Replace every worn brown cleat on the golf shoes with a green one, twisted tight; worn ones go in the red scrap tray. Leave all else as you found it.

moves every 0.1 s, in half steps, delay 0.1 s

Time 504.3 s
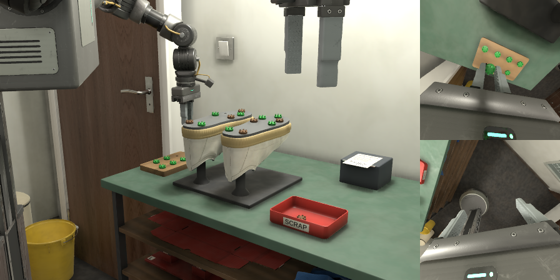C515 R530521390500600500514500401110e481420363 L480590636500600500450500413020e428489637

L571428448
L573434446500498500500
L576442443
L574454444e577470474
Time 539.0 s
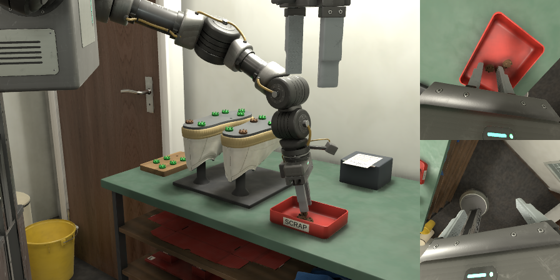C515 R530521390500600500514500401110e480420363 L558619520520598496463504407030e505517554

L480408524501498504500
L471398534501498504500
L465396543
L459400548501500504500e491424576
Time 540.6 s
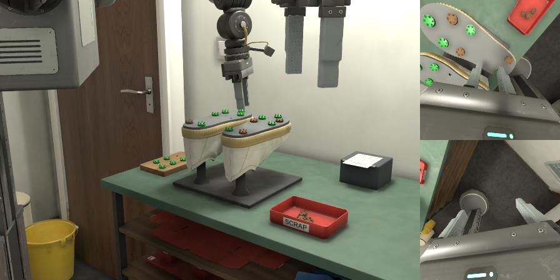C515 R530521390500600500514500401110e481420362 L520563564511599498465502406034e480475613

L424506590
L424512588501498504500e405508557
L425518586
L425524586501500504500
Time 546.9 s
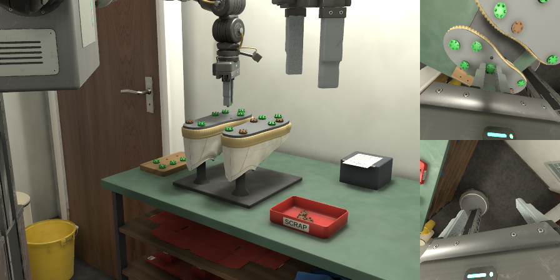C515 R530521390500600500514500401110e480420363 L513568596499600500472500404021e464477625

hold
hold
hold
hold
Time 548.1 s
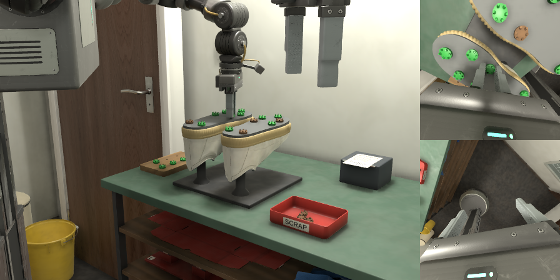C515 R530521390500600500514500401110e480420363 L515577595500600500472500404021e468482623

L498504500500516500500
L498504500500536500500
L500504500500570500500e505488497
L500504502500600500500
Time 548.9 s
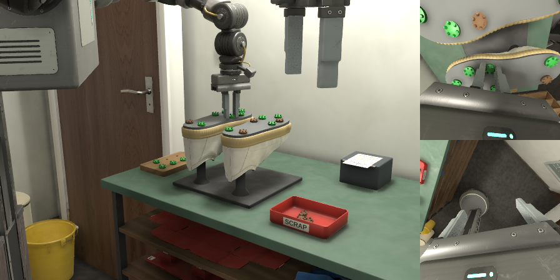C515 R530521390500600500514500401110e481420363 L515578595500600500406500466021e468480622

L500502502500622500500
L500502500502620500500
L500502500502620500500
L500502500500620500500
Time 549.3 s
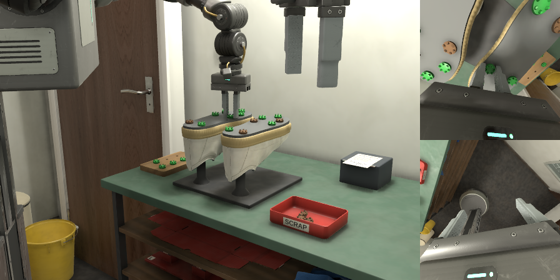C515 R530521390500600500514500401110e481420363 L515578595500600501412500548021e469477621

L500502500500620500500e500500500
L500500500500620500500e495510505
L500500500500620500500
L500500500500614500500
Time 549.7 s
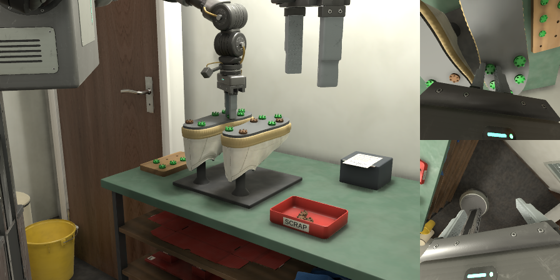C515 R530521390500600500514500401110e481420363 L515578595500600500476500597021e469477622

L500500500500590500500
L500500500500562500500
L500500500500548500500e495508505
L500500500500544500500
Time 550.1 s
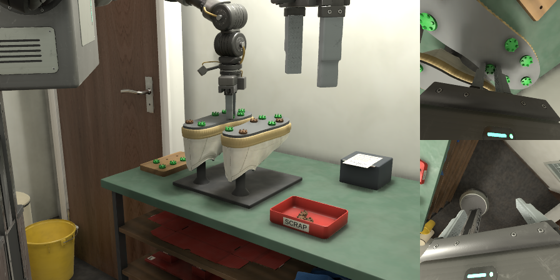C515 R530521390500600500514500401110e481420363 L515578595500600500532500595021e469477622

L500500500500538500500
L500500500500532500500
L500496500500522500500
L500494500
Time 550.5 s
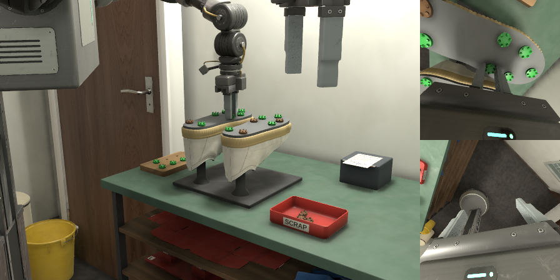C515 R530521390500600500514500401110e481420363 L515578595500600500553500585021e469478622

hold
hold
hold
L500494500500500500514
L500494500500500500513
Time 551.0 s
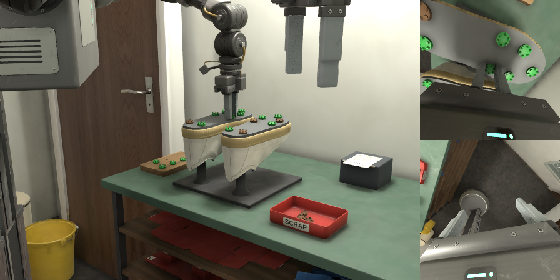C515 R530521390500600500514500401110e481420363 L515578595500600500554500584021e469478622

hold
hold
L498496500
L502482499
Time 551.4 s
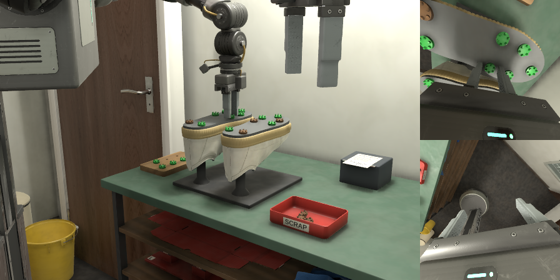C515 R530521390500600500514500401110e481420363 L515577595500600500554500584034e469477622

L508466492
L529456474
L550460455
L566478442
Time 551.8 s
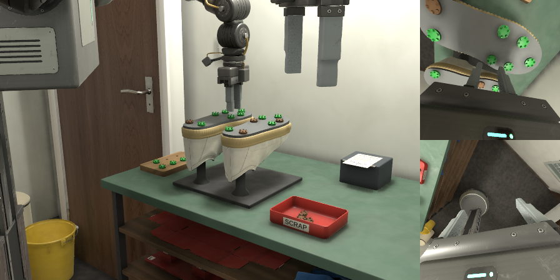C515 R529520390500600500514500401110e481420363 L518571592500600500554500584034e470475621

L566498440
L551508453
L534508471
L513504489
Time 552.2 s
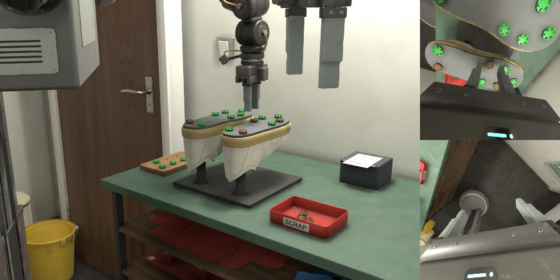C515 R530521390500600500514500401110e481420363 L530570582500600500554500584034e482474611

hold
hold
L500500500
hold
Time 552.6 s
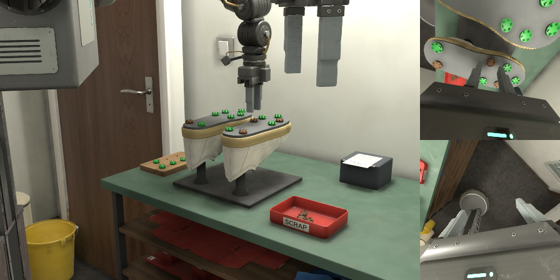C515 R530520390500600500514500401110e481420363 L531570581500600500554500584034e484474609

hold
hold
hold
L500514502
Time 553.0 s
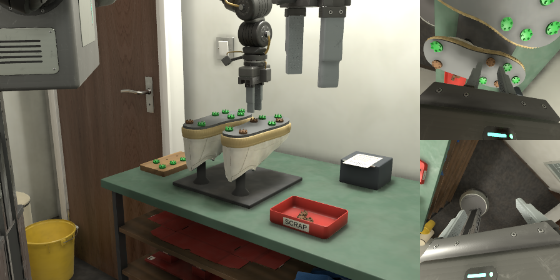C515 R530521390500600500514500401110e481420363 L531570581500600500554500584034e484474609

L500530502
L500538502
L501534502
L502522500
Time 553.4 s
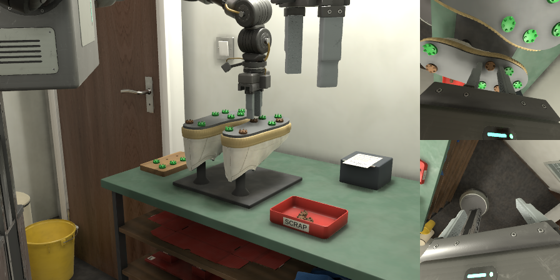C515 R530521390500600500514500401110e481420363 L531576581500600500554500584034e484477609

L500512500
hold
L498500500
L498500500500500498466
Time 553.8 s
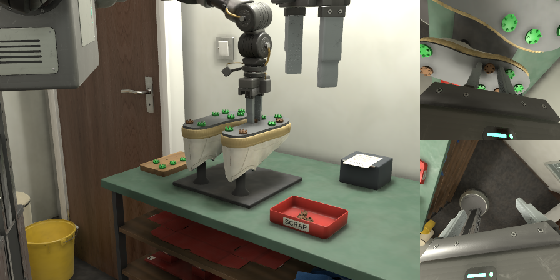C515 R530521390500600500514500401110e481420363 L531578581500600500554500584034e485479608

L500500500
hold
hold
hold
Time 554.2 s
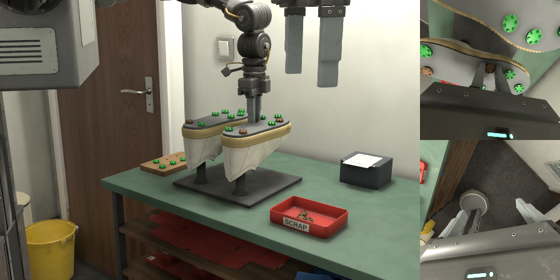C515 R530521390500600500514500401110e481420363 L531578581501600500554500584021e485479609

hold
L500498500500496500500
L500498500500472500500e503496495
L500498500500442500500
L500498500500412500500
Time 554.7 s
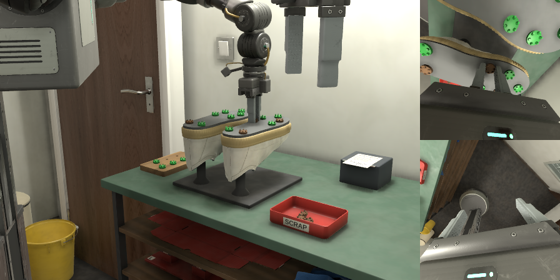C515 R530521390500600500514500401110e481420363 L531578581501600500549500587021e485479609

L500498500500390500500
L500500500500380500500
L500500500500380500500
L500500500500380500500
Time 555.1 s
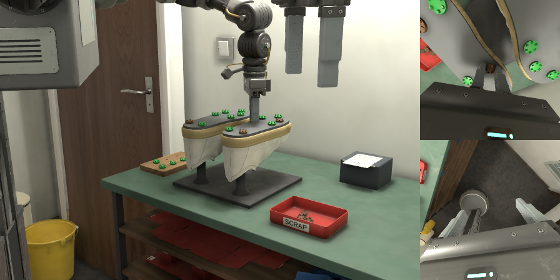C515 R530521390500600500514500401110e481420363 L531578581500600500482500598021e484482610

L500500500500380500500e500512502
L500500500500380500500e502498499
L500500500500380500500
L500500498500380500500e502500499
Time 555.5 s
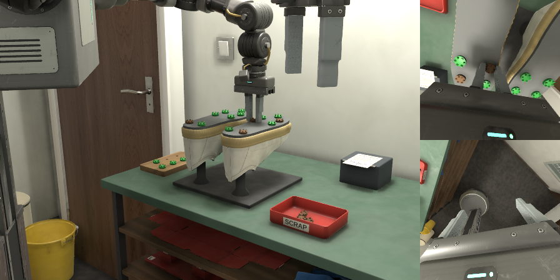C515 R530520390500600500514500401110e481419362 L531578582500600501415500553021e484485610

Re496504501 L500502498500380500500e502496499
L500502498500382500500
L500502498500380500500e502498499
L500502498498378500500
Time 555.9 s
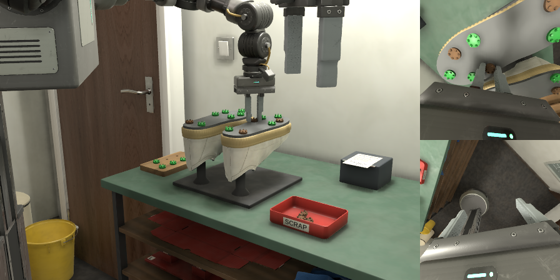C515 R529521390500600500514500401110e481420363 L531578582500600501403500474021e484485610

L502502499500384500500e502502500
L502500499500410500500e502496499
L502494499500440500500e502486499
L503478497499468498500
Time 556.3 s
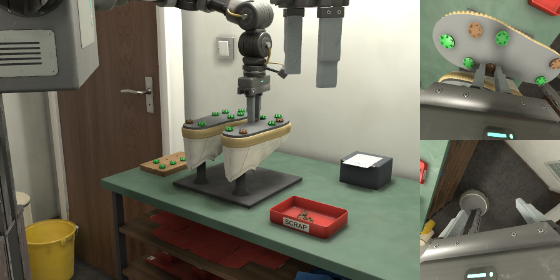C515 R529521390500600500514500401110e480420363 L531578582499600501448500415021e484484610

L506458491497486495500
L517448467498496493500e506460491
L528450439500498494500e526452469
L540468415500498494500e547468444
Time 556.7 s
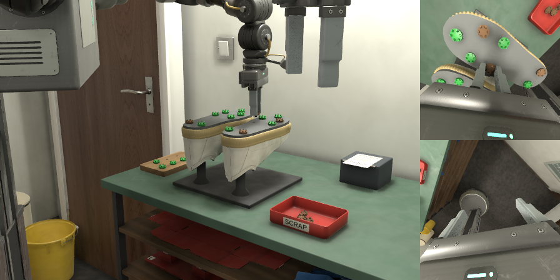C515 R530520390500600500514500401110e480420363 L533571579502600499462500408021e484479610

L548492401499498496500
L550516399499498496500
L550532401498498493500
L546546406498498493500
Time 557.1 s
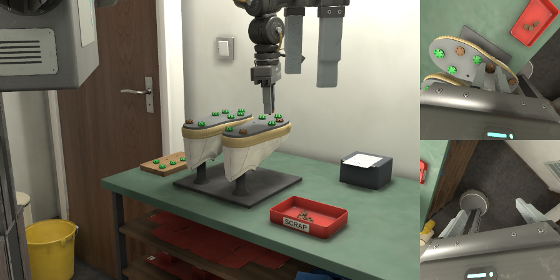C515 R530521390500600500513500401110e480420363 L541568561506600499463501407021e494477597

L543556410498498493500
L542564414498498491500
L539572417498496491500
L538578423498496493500
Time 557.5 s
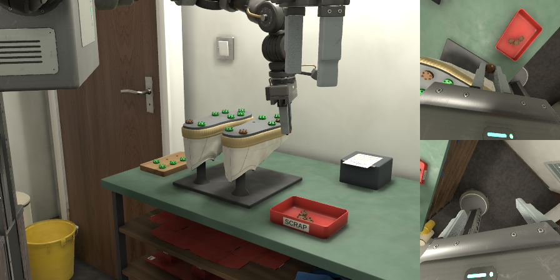C515 R530520390500600500514500401110e480420363 L550579543510599498465501406021e503486582

L537582427498498493500
L535586433500498492500
L533586434500498492500
L530584439498498491500
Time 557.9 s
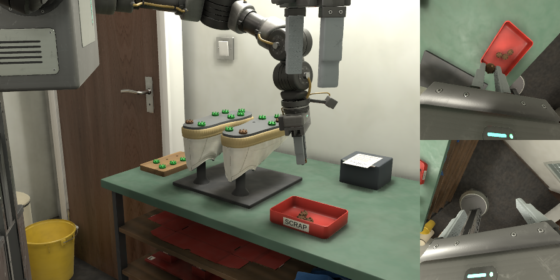C515 R530521390500600500514500401110e480420363 L558595528514599497467502406021e507499566

L526576447498498493500
L520558462500498494500
L512538476499498496500
L506518491
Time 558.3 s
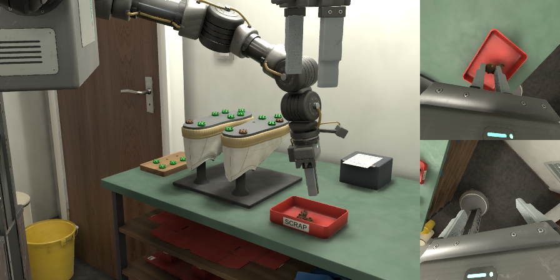C515 R530521390500600500514500401110e480420363 L563610516518598496468502405021e507511550

hold
hold
hold
hold
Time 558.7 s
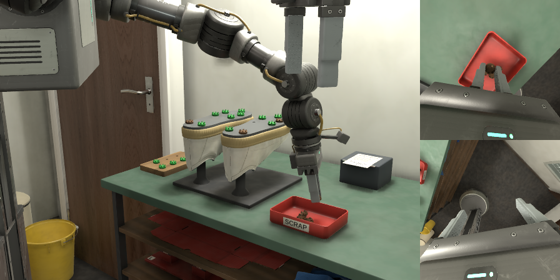C515 R530521390500600500514500401110e480420363 L564612515519598496469502405021e507513548

L500516500
L500534500
L500542500
L502536500500500498514
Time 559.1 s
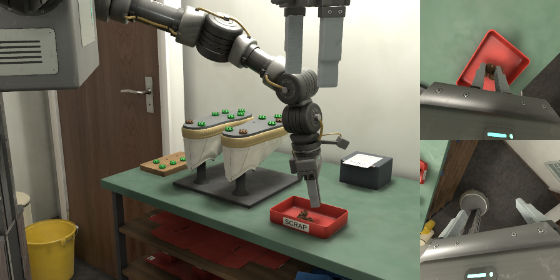C515 R530521390500600500514500401110e480420363 L564617515519598496469502405021e506515546

L500522500500500498509
hold
hold
hold
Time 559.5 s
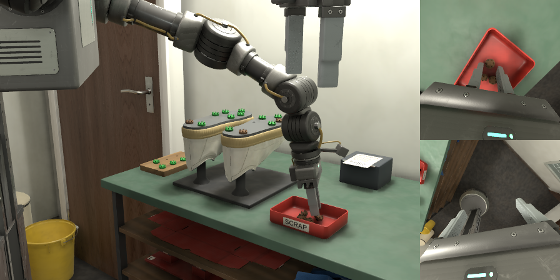C515 R530521390500600500514500401110e480420363 L564620515519598496469502405030e504519543

hold
L500496500500500500504
L500480500500500502500
L499458504501498502500e512462517
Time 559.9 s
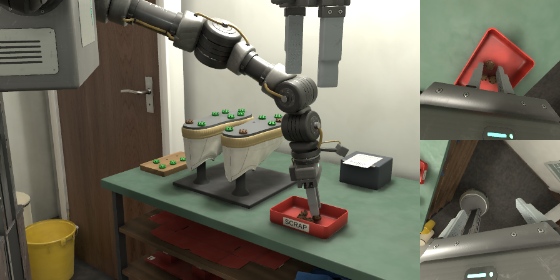C515 R530521390500600500514500401110e480420363 L564620515519598496469502405030e504519543

L491430512501498504500
L480412524
L468402535499498504500
L460402544
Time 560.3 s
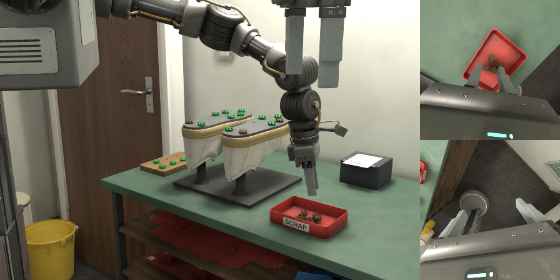C515 R530521390500600500514500401110e481419363 L561606518518598497470502405034e507509551

L454406550501498504500e494428591
L449410555e488430588
L444418558500498506500
L441424562
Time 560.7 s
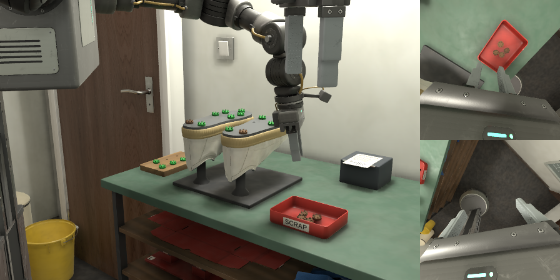C515 R530521390500600500514500401110e481420363 L552587528516599497471502404034e506495570

L437432569
L434438572501498504500
L431446578500498506500
L429450577e449460582
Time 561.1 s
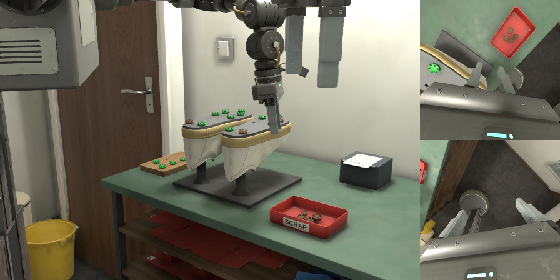C515 R530521390500600500514500401110e481420363 L540574541514599498472502404034e500486588

Re500500500 L426458580500500506500e443452580
L426464582500498506500e438448575
L421474583e430466575
L423474584501498504500
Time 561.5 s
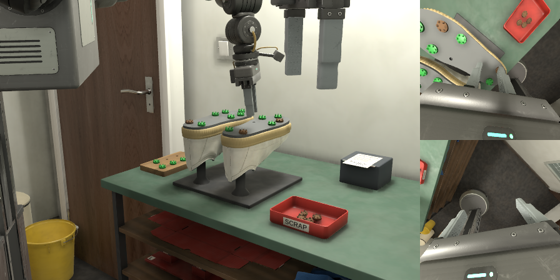C515 R530521390500600500514500401110e481420363 L526566557511599498473501404034e488477604

L421484585501498504500
L420492587501498504500
L423498586499498504500
L423504584501498504500
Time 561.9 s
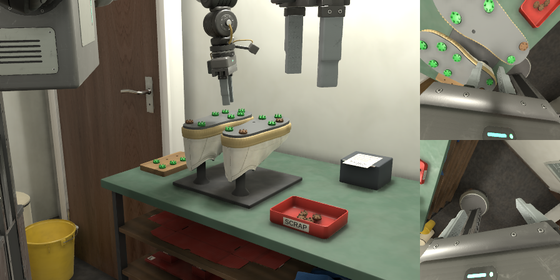C515 R530521390500600500514500401110e481420363 L510563574509600498474501403034e472475619

L421512583501498504500
L424520582501500504500e399514549
L424528582501500504500e402518539
L426536580501498504500
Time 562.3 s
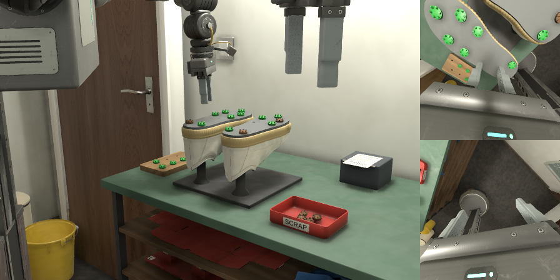C515 R530521390500600500514500401110e481420363 L495565591507600498475500403034e452477631

L429546577
L434554574501498504500
L437562569
L443572564501498502500
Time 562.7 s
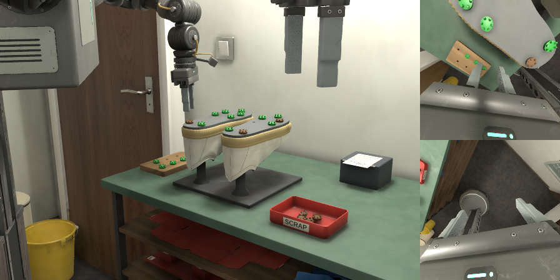C515 R530521390500600500514500401110e481419362 L481575606504600499476500403034e433483637

L447582557501498502500
L454588550501498502500
L463596542501498502500
L469602533501498502500
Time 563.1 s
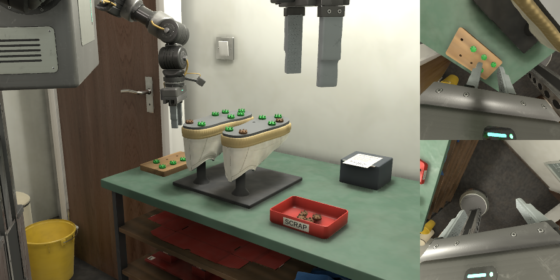C515 R530520390500600500514500401110e481419363 L471592617502600499477500403034e423488638

L480600522501498502500
L486594513
L495570505500498502500
L498544500
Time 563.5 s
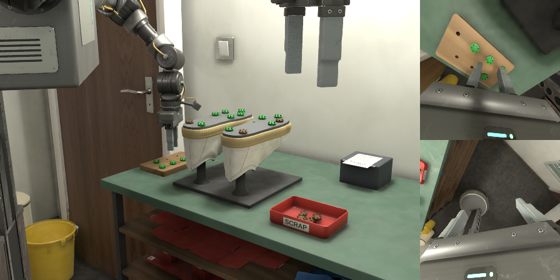C515 R530521390500600500514500401110e481419363 L467611622500600500478500402034e428494637

L502518499
L500506498
hold
hold
